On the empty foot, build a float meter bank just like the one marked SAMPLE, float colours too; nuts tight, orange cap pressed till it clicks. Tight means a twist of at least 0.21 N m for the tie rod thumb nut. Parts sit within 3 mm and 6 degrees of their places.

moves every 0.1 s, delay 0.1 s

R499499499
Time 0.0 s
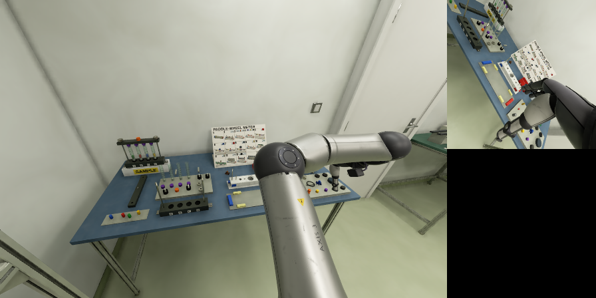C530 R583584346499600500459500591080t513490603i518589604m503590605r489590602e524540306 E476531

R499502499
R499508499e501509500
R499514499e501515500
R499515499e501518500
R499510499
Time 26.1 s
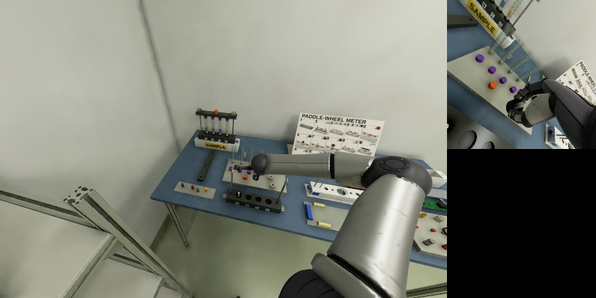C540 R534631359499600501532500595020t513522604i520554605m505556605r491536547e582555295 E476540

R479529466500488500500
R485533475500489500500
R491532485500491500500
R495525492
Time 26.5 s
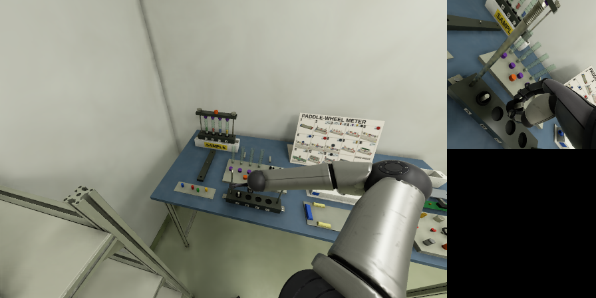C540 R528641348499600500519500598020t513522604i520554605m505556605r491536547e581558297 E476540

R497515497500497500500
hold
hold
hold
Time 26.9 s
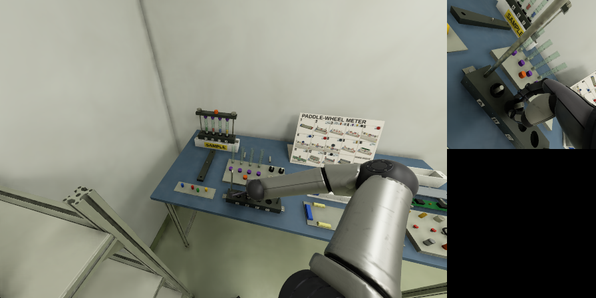C540 R527646347499600500515500599020t513523604i520554605m505556605r491536547e580559298 E476540

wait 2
R500501500
R500502500
R499504500
R499504499
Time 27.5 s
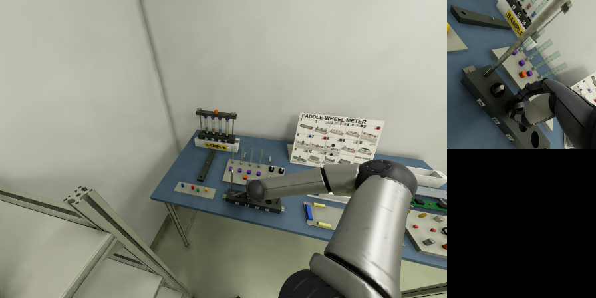C540 R528647347499600500515500599020t513523604i520554605m505556605r491536547e580559298 E476540

R499505499
R499505499
R499505500
hold
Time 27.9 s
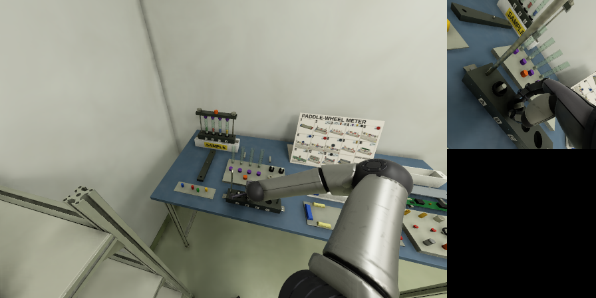C540 R527648347499600500515500599020t513523604i520554605m505556605r491536547e579559299 E476540

hold
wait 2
Rt501512497i499494498m500494498
R499499499500501500500t500501500i500499500m500499500
Rt500499500i500502500m500501500
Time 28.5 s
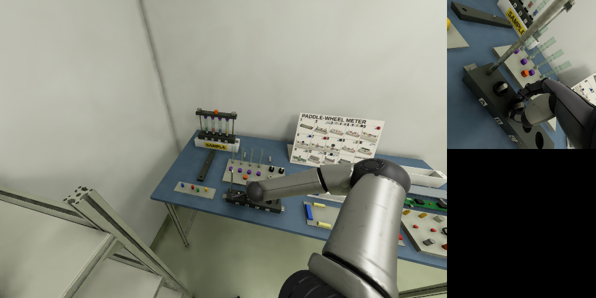C540 R527649347499600500515500599020t513522604i521554605m505556605r491536547e579559300 E476540

Rt500498500i500503500m500503500
Rt500497500i500504500m500504500
Rt500493500i500508500m500508500r500499502
Rt500494500m500506500r500499504
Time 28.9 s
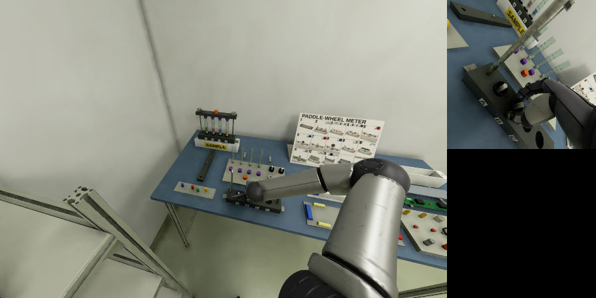C540 R527649347499600500516500599028t512519605i521558605m505560606r491536547e579559300 E476540

Ri499505500r500498505
Rt500499500r500499505
Rr500499504
hold
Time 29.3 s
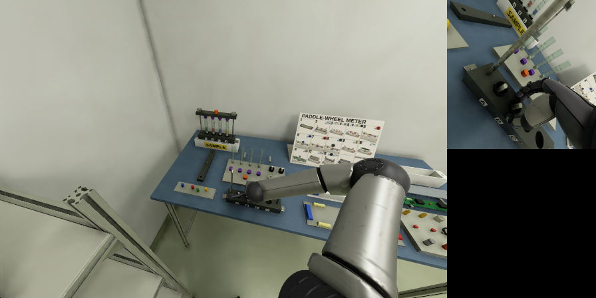C540 R527649347499600500516500599038t512514605i520565605m505565606r491534553e579559300 E476540

hold
R501490500
R503480502e512499488
R509475510500499500500r500500501e517501483
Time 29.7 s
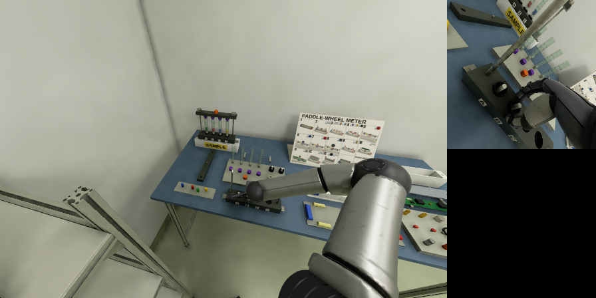C540 R528647347499600500516500599038t512514605i520565605m505565606r491533555e580559298 E476540

R517476520t500499500i500501500m500501500
R527481532500498500500
R534484541500497500500i500501500
R539488547500497500500t500499500
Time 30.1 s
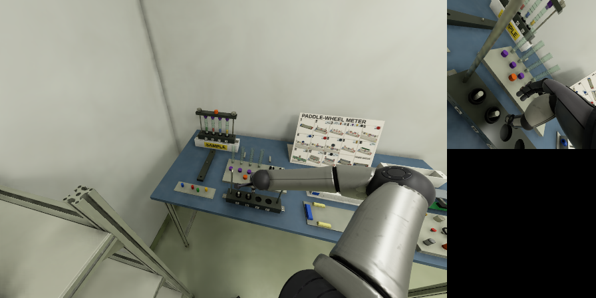C540 R535639356499600500514500599040t512513605i520566605m505566606r491533556e585560293 E476540

R541489549500497500500
R542491550500497500500
R543493550
R544496551501497500500
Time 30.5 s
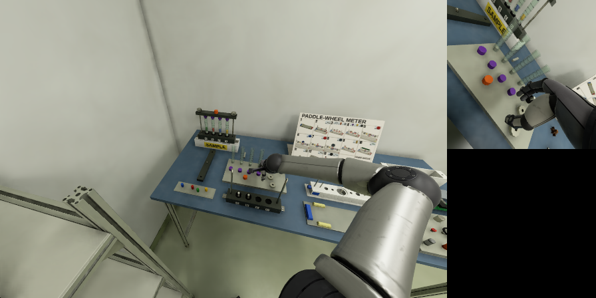C540 R549637373498600499511501599040t512513605i520566605m505566606r491533556e583558294 E476540

R543500550501497500500
R539506545
R532512538501498499500
R522518526501498499500
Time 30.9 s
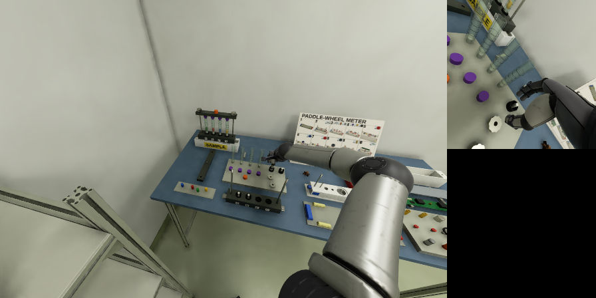C540 R563638388498600499508501600040t512513605i520566605m505566606r491533556e577559301 E476540

R512521515
R506516506
hold
R500502499
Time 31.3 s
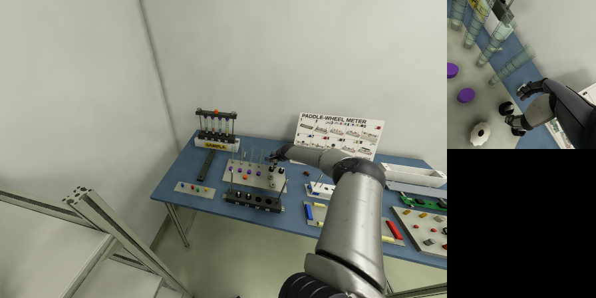C540 R567644393499600500507501600040t512513605i520566605m505566606r491533556e574564304 E476540

hold
hold
hold
R500506499
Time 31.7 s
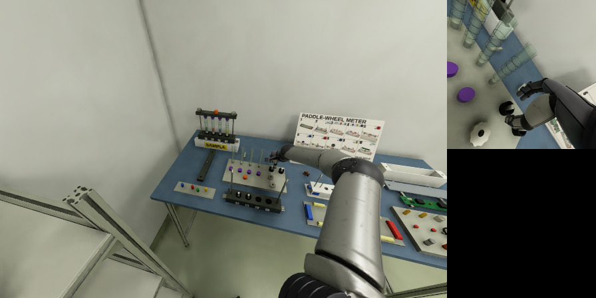C540 R566644393499600500507500600040t512513605i520566605m505566606r491533556e574564305 E476540

R500513500t500505500i500496500m500495500
R500519500i500495500
R500520500t500505500i500495500m500494500
R499514499t500505500i500495500m500494500
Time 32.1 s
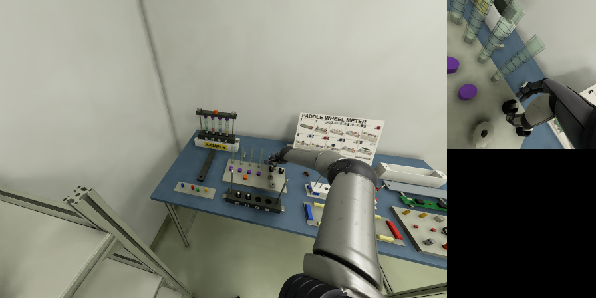C540 R567650393499600500507500600031t512517605i520561605m505561606r491533556e572566306 E476540

Rt500504500i500495500m500494500
Rt500504500i500495500m500494500
Rt500502500i500495500m500499500
Rt500500499i500495500
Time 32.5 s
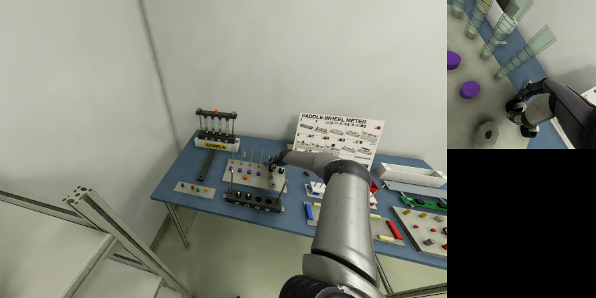C540 R567652393499600500507500600024t512520605i520556606m505556606r491533556e571567307 E476540

Rt501506498i500498499m500496498
Rt501516496i499495498m499491497r500500498
Rt502520495i499493498m499490497
Ri499493498r500500497
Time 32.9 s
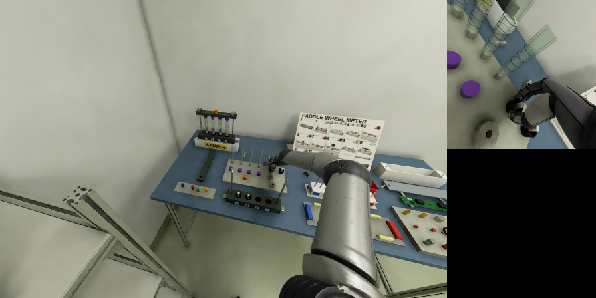C540 R567652393499600500507500600021t513521604i520555605m505555606r491533554e571567307 E476540

Rt501517496i499492498
R499495498m500490496r500500498
R498487495r500500498
R493478488e512483489
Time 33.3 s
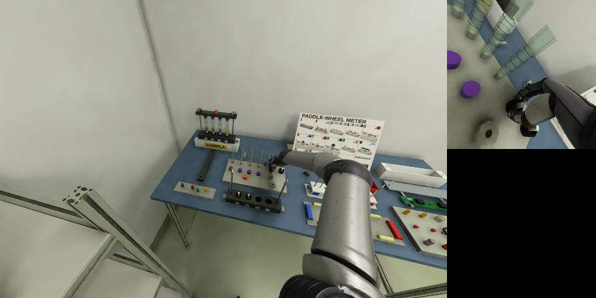C540 R567651392499600500507500600020t513522605i520554605m505555606r491533552e571567307 E476540

R485472476t501517495r500500498e520475479
R478469464
R474469455t501518494r500501498
R471471450t501521493i498491497m500489495r500501498
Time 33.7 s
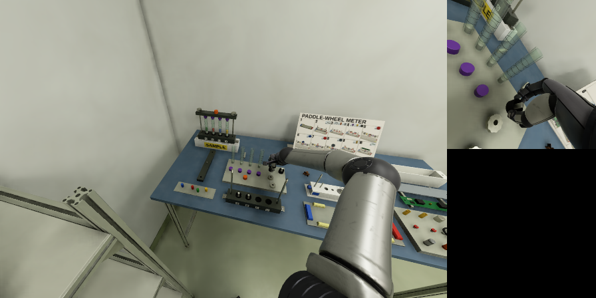C540 R561641383499600500507500600020t513522604i520554605m505555606r491534550e579558299 E476540

R469474448t502523492i498490496m500488494
R467478447t502523492i498489496m500487494r500501499e521489469
R466482445r500501499e507473477
R467490445i499490497e495464486
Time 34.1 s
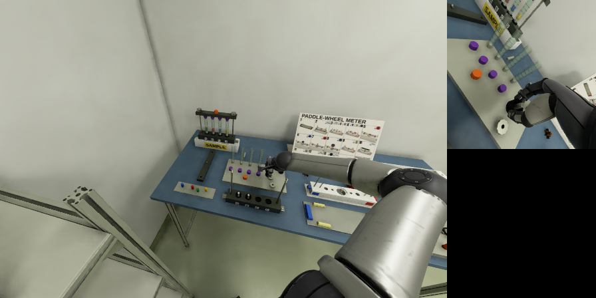C540 R551634366499600501506499600020t513522604i519554605m506555605r491535548e587554288 E476540

R470500446e489463492
R474513451e488475500
R477524457t501520494i499492498m499489496r500501499e489490508
R482530467t501517495i499493498m499491497e494505512
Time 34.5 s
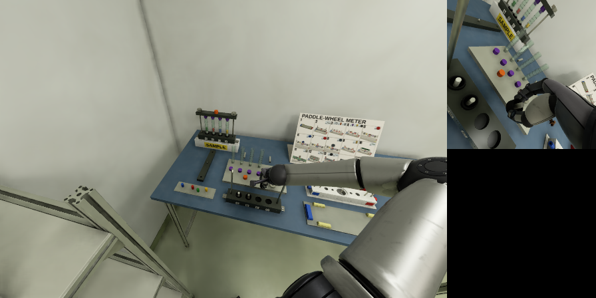C540 R542636350499600500507500600020t513522604i520554605m506555605r491536547e584545287 E476540

R487531479e500517512
R493524489
R497514495m499490496
hold
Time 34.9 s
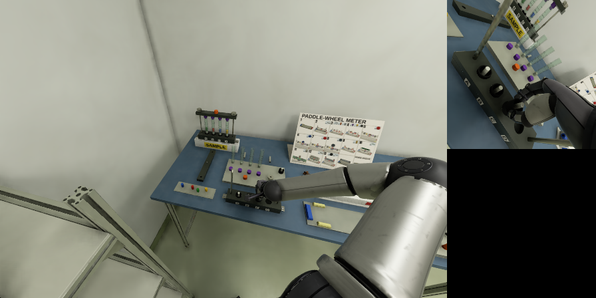C540 R539645344499600500507500600020t513522604i520554605m506555606r491536546e584550290 E476540

hold
hold
R499500500
R499501500
R499502501
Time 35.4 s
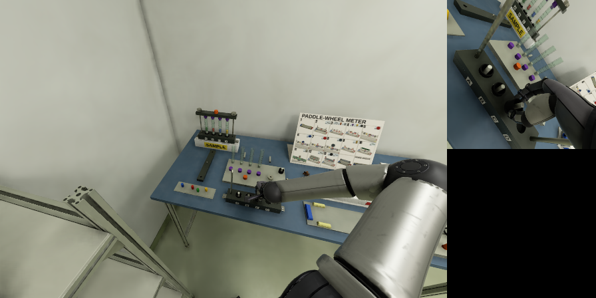C540 R539645344499600500507500600020t513522604i520554605m505555606r491536546e584551290 E476540

R499504501
R500505501
R500506500
R500506500
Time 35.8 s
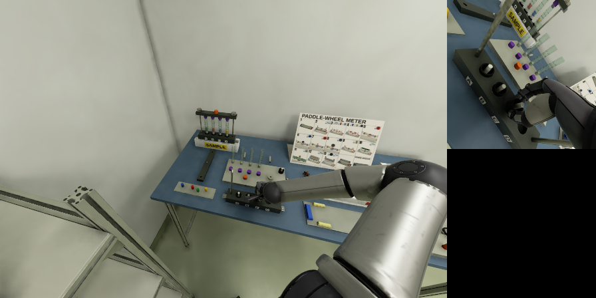C540 R539647344499600500507500600020t513522604i520554605m505555606r491536546e584553291 E476540

R499506499
R499506500
hold
hold
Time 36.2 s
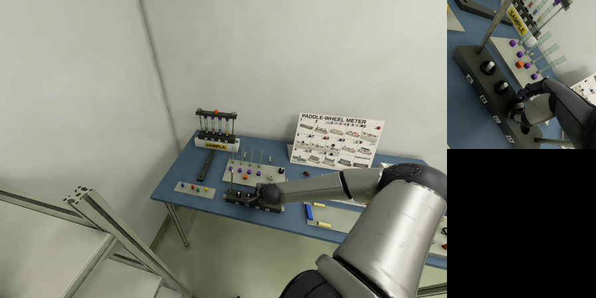C540 R539649345499600500507500600020t513522604i520554605m505555606r491536546e585555291 E476540

hold
R499500499
hold
Rt500508498i499496499m500495498
R499500499500499500500t500499500i500499500m500499500
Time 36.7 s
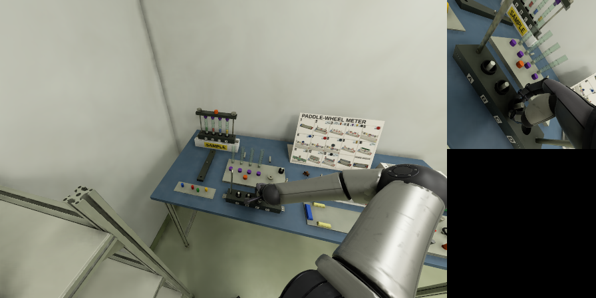C540 R539649345499600500507500600020t513522604i520554605m505555606r491536546e585555291 E476540

Rt500499500i500502500m500501500
Rt500498500i500503500m500503500
Rt500497500i500504500m500504500
R499500500t500493500i500508500m500509500r500499502
